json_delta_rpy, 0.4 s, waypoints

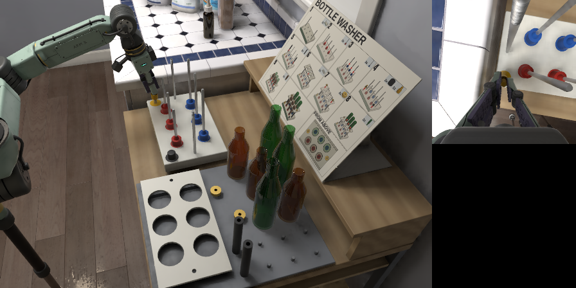R 591 404 900, 21 4 -98, 18 -98 0, 10. Base. Camera 526 -566 1582, 20 68 -70, 96 -27 1

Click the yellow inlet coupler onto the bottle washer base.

{"arm": {"position": {"x": 0.9, "y": -1.4, "z": -11.3}, "grip": 0.00}, "base": {"forward": 0.1, "left": 0.0, "turn_left": 0.0}}
